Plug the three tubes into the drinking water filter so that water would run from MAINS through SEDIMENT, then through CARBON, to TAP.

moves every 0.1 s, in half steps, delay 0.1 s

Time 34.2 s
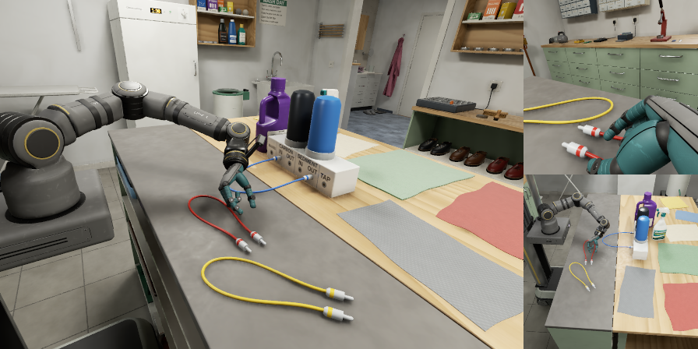C525 R492584382554564445428501431015t513520604i513559606m506536562e411538442

hold
hold
hold
R513510486
R527520473
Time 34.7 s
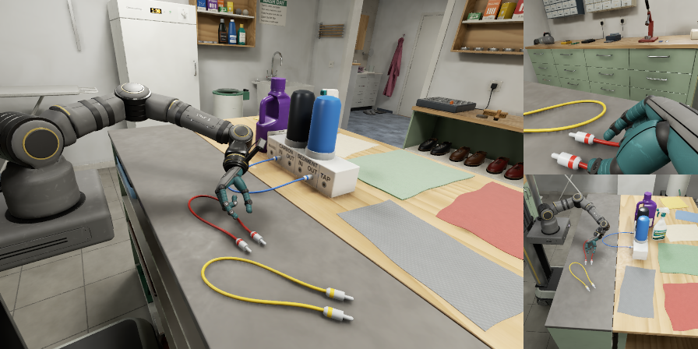C525 R490585380550564441423501436015t513520604i513559606m506536562e413539441

R537530463
R537530463
R529528469
R520526478
R514524484499500498500
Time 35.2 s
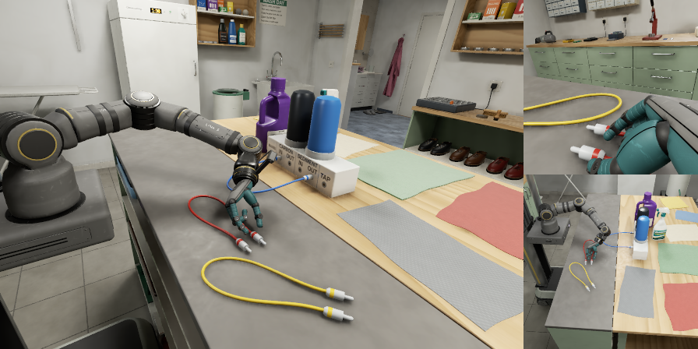C525 R497591373549564441423501436015t513520604i513559606m506536562e420543436

R512522487
R507516492e512506492
Re504498495
R501504497
Rt499500500
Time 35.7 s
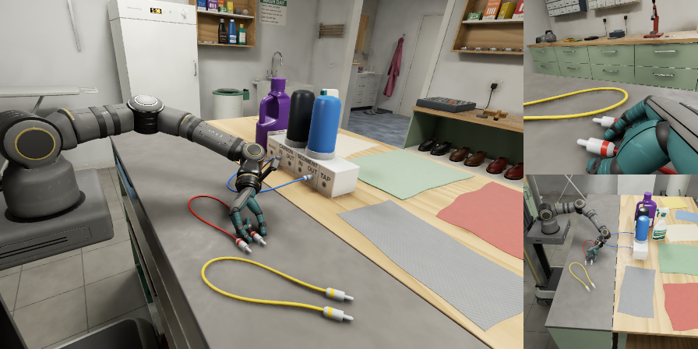C525 R499594371550563441423501436015t514520604i513559606m506536562e422545434

Ri499500499
Rt499503500i499496500
Rt499505500i499495500
hold
Rt499505500i500493500
Rt499504500i500492499
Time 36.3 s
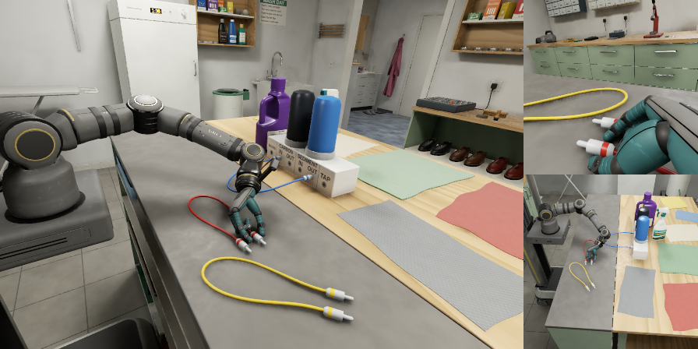C525 R499594371550563441423501436011t513523605i513557606m506536562e422545434

Rt499504500i500492499
Rt500505500i501492499
Rt499501499i500498499
R502502499t500510496i502489496m500500499
R502492499t501519493i503481492m500500497
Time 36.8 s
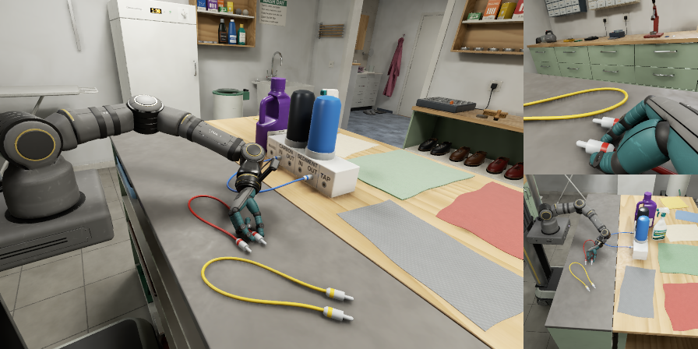C525 R499594371550563441423501436004t514527605i513551606m506536562e422545434

R500478500t502525489i505476488
R500466500t502522491i504480491m500500497
R500464500t501514495i502487495m500500497
R499474498t501510497i502490497
Rm500500497
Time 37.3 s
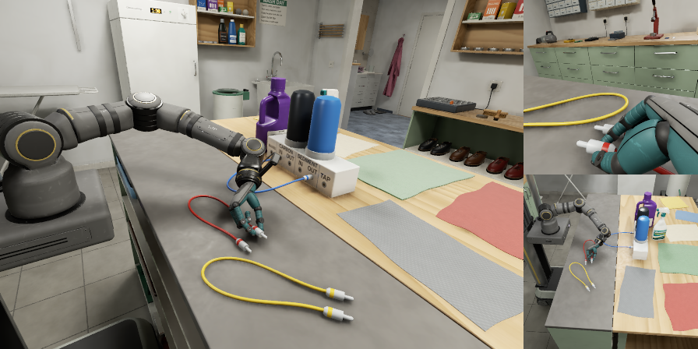C525 R499590371550563441423501436002t513528604i513549605m506536558e422543434

hold
Rm500500497
hold
R502500499
Rm500501499
R502498504500498500500
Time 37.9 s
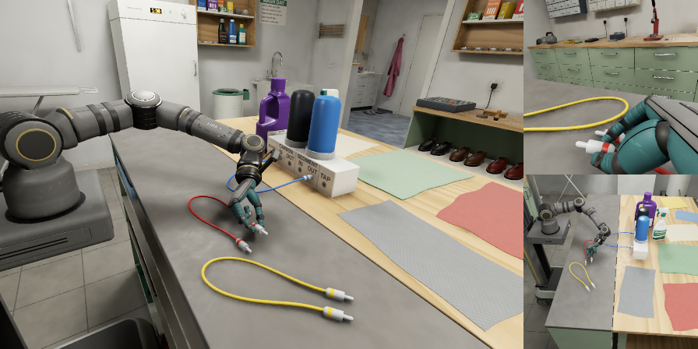C525 R499588371550563441423501436003t513528604i514549605m506536554e421542435

R499492516500490500500
R497484533500480500500
R494476550500468500500
R494470564500460500500
R494468575500454500500e425458538
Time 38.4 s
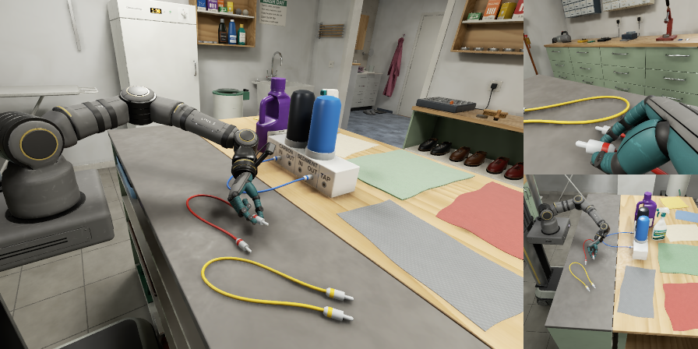C525 R499586377557563448432501427003t513528604i514549605m506537553e417540438

R493470587500454500500
R492476603501454502500
R493482614500454500500t502511496i501490496m500500499
R494488620500458500500
R495492617500462500500
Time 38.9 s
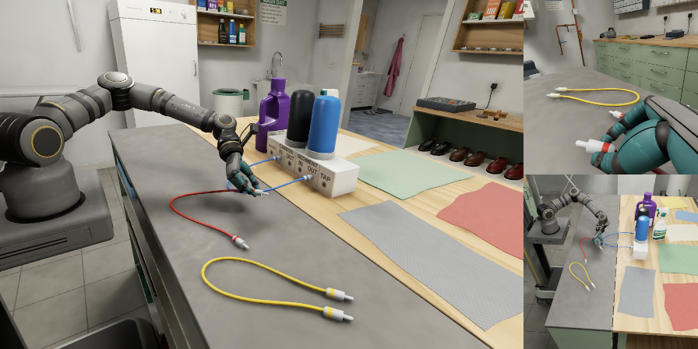C525 R498580399571564471461501408003t513528604i514549605m506537553e400533446

R495496617500464500500
R494500615500466500500
R495500617500468500500e462496506
R495502617501468502500
R497504616503470501500
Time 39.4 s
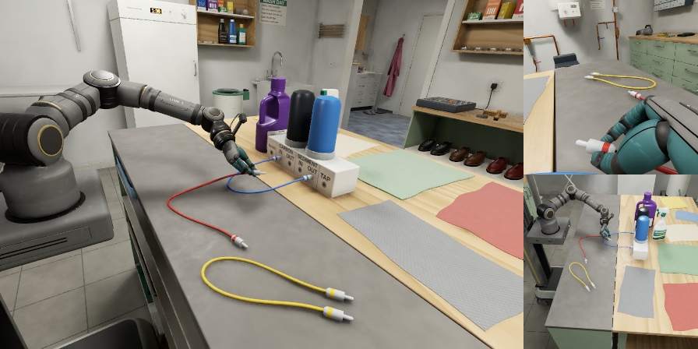C525 R497580426577563490486501401003t513528604i513549605m506537553e389532449

R495506617502470499500
R494504615500470500500
R494504615500470500500
R496504615500470500500
R498504614500470500500
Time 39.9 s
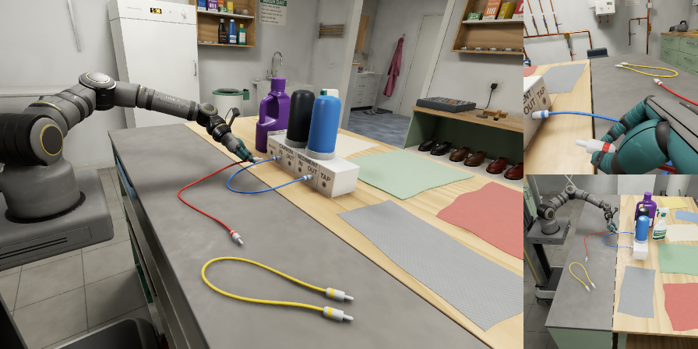C525 R496581452577564507508501400003t513528604i513549605m506537553e384534450

R498504614503470501500
R501506607503470501500t502511497
R508510590503474501500e520510499
R517516568500476500500t502512496i502488496
R529522548500478500500t502514495i502487495
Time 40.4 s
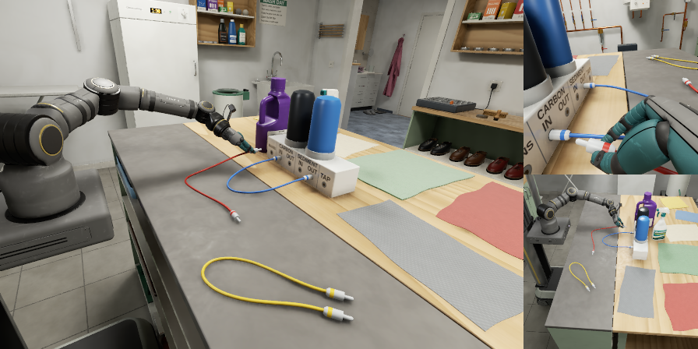C525 R496582475573564523529502404003t514528604i513549605m506537553e386538450

R535526534500480500500t502511497i502489497
R540528525502482499500i502489496
R537524519502484499500t502512496i502488495
R525516510
R512506505500494500500t501511497i502490497
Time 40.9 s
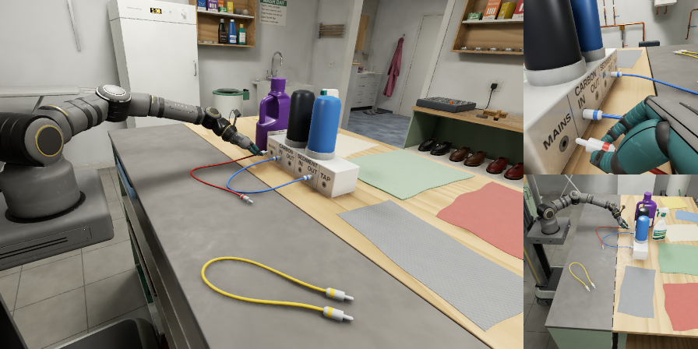C525 R503588483570564533542501409003t514528604i513549605m506537552e393542450

R503502501
hold
Ri501489496
hold
R502500499
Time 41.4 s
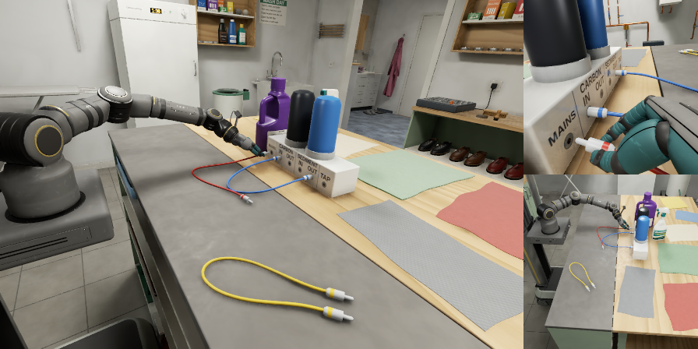C525 R504588483569564534543501410003t515528604i513550605m506537552e394543449

R507502501
R511504503
R513504503
R511502503
R511500503
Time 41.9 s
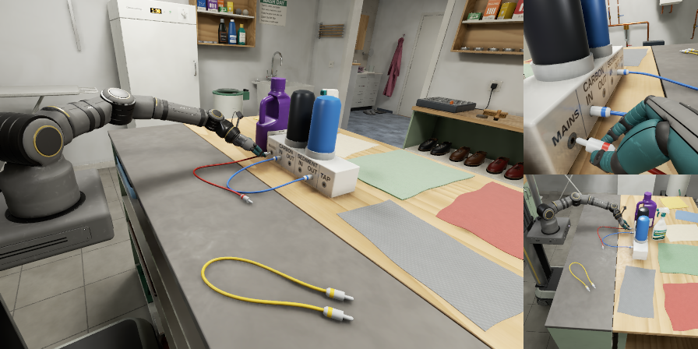C525 R505589484569564534543501410003t515528604i513550605m506537552e396544449

R511498503
R510496502500496500500
R508494503500494500500
R509494500500492500500
R509494500500494500500
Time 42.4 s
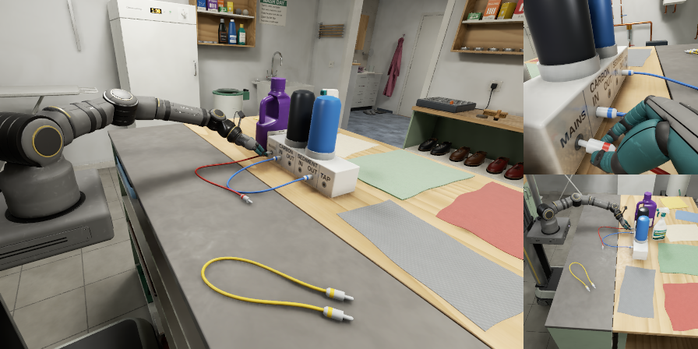C525 R507589485568564535545501411003t514528604i513550605m506537552e398544448

Rt501511496i502489496
Rt502514495i503486495
R504498500t503517493i503483493
Rt503519493i503481492
Rt503521491i503478490
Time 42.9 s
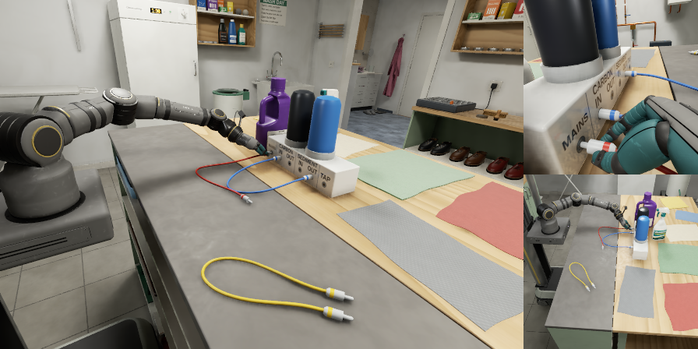C525 R508588485568564537547501412002t513529604i513550605m506537552e398544448

Rt504523490i504476488
Ri503476488
Rt504522490
R504498503
R503498505
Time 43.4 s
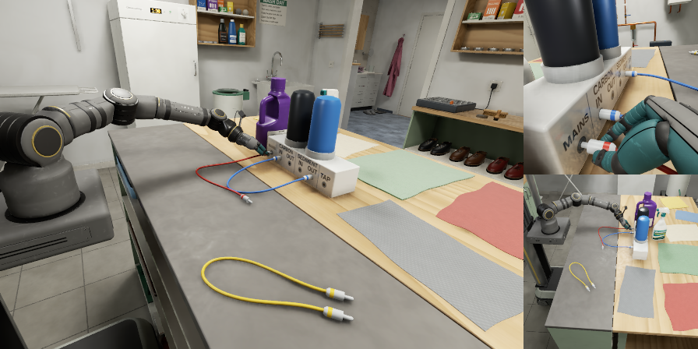C525 R508588485568564537547501412001t513529604i514550605m506537552e398544448

R506498508
R509498509
R513500507
R514500509
R514500509
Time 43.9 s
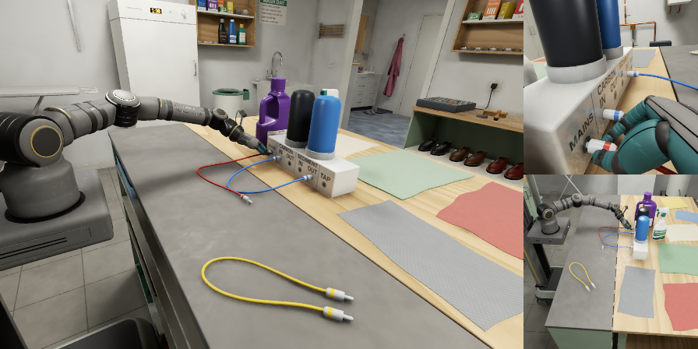C525 R509588486568564536547501412001t513530604i513550605m506537552e401545448

R514500511
R514500511
R514500509
hold
hold
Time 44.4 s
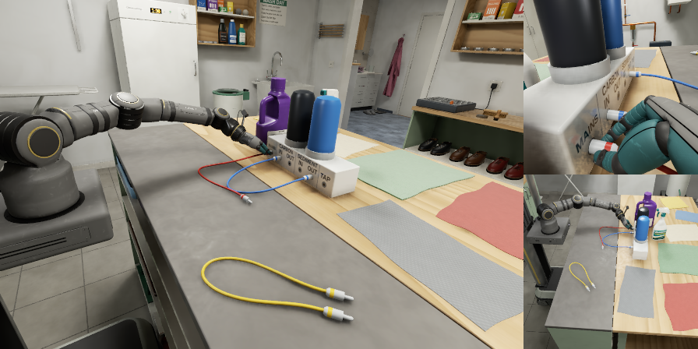C525 R510588487568564536546501411001t512530603i513550605m506537552e404546446

Rt507521491i505476489
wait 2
R505502502
R500502500e494488501
R498502496e490486503
R496500497
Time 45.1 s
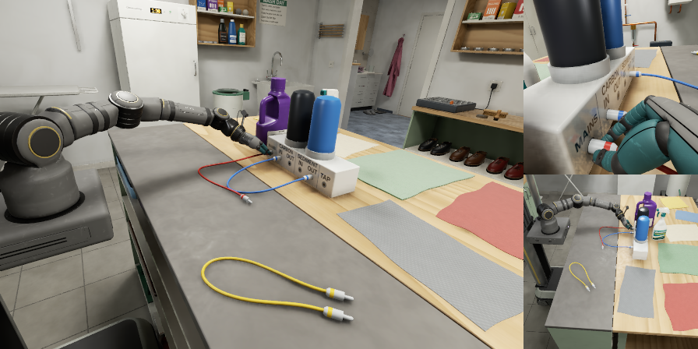C525 R510588487568564536547501412001t513530604i513550605m506537552e403546447

R498500496
hold
hold
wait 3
R497498499
hold
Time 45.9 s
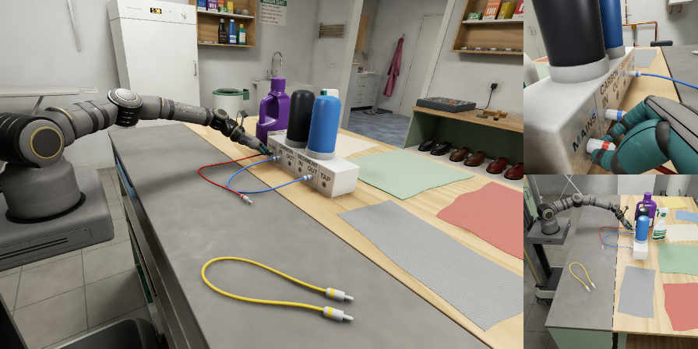C525 R510588486568564537547501412001t515529604i513549605m506537552e402544447

hold
Rt502522490i505476488
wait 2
R502498499t501511496i502487495
Rt501500500i500499500
R503498501t500499500i500501500
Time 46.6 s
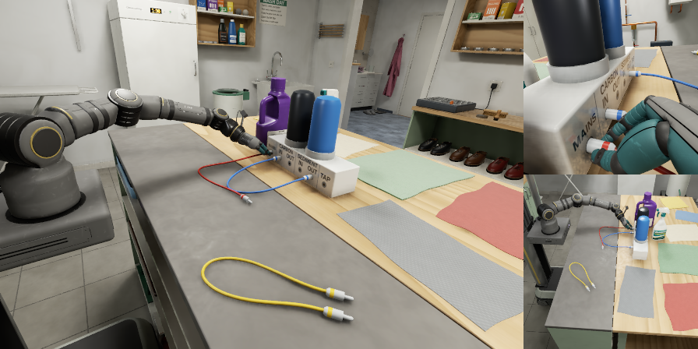C525 R510588487568564537547501412002t515529604i513550605m506537552e402544447

Rt501499500i500501500
Rt501498500i500501500
R498496496t501497500i500502500
R486482491t499493500i500507499m500499504
R473466482t498494500i500507499m500499503
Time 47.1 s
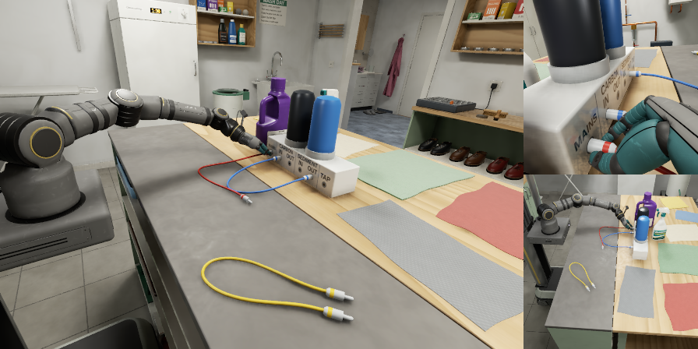C525 R509588487568564537547501412007t515526604i513553606m506537553e402544447

R460456471500506500500i500505500m499499507
R456454458500512500500
R460464444500524500500m500500505
R466474434500534500500i500499500m500501503
R473482426500542500500m500500502
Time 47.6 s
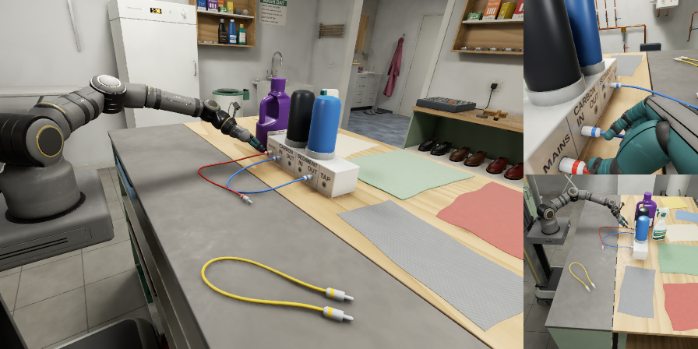C525 R501580479571563531540501408015t514521604i513560606m505536560e391536449

R474484423498546501500t499499501m500500502
R475486421498548501500m500500501
R475490421498548501500
R476494418500548500500
R476498418500548500500
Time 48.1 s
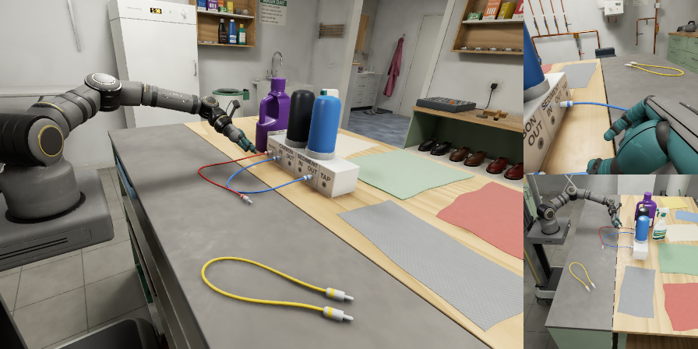C525 R496577461577564506507501400015t513519605i513559605m505536562e388534449

R475502421500548500500e513500498
R475508421498548501500e519502497
R477514420498548501500
R477518420500548500500
R477522420500548500500
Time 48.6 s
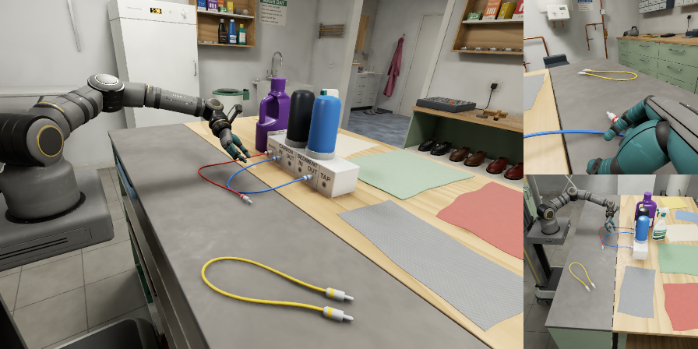C525 R490578443574564479472501404015t513520605i513559605m505536562e390535449

R477524420500546500500
R479526423498544501500
R480524430500542500500
R483520441500536500500
R490516454501528502500
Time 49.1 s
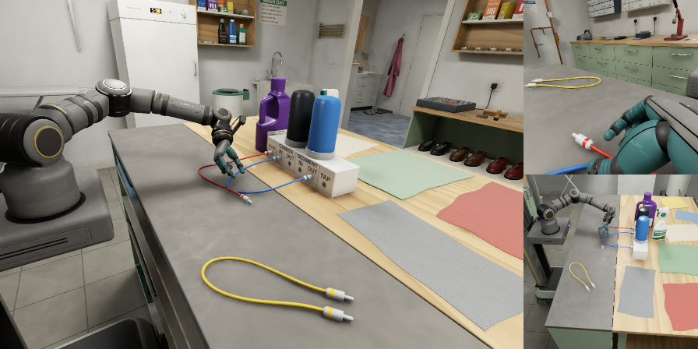C525 R484583426564563456443501418015t513520605i513559605m505536562e395538448

R494510471501516502500
hold
R500500496500502500500
hold
hold
hold
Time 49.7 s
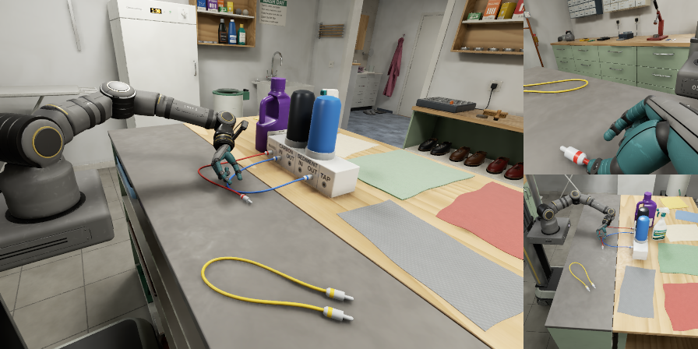C525 R483585422559564450435501424015t513520605i513559605m505536562e398539448

R512510485
R522522473
R531530464e531510491
R532530466501500502500
R528526472
R520524478
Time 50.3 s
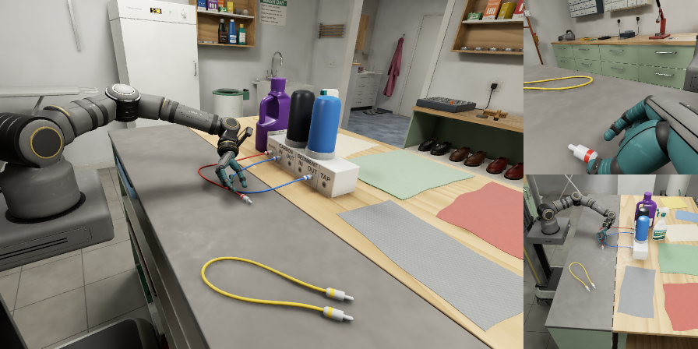C525 R487589417559564450435501424015t513520605i513559605m505536562e403541446

R515522486
R510520488
R507516492
hold
R502504499
